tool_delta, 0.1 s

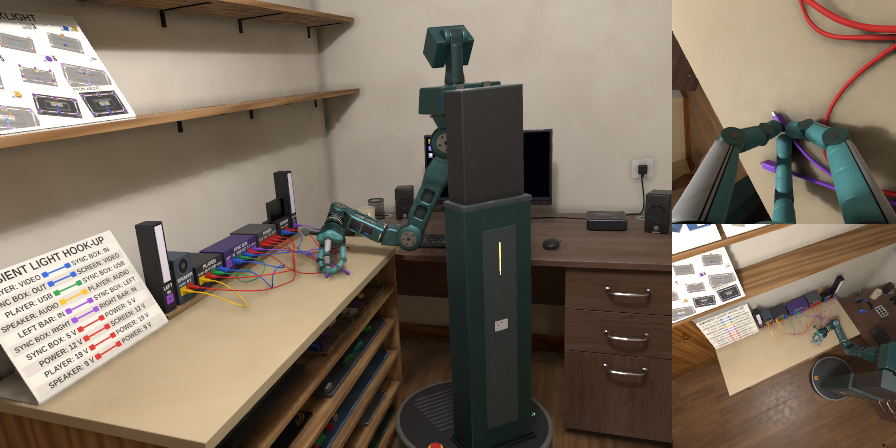R -75 589 1714, -12 80 -59, 17 60 78, 4, tips 0 -12 153, 10 6 150, -7 4 147. Base. Camera 1426, -2 25 97, 100 9 0

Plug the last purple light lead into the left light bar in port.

R500494492500500500496t500500500i495497497m509495494
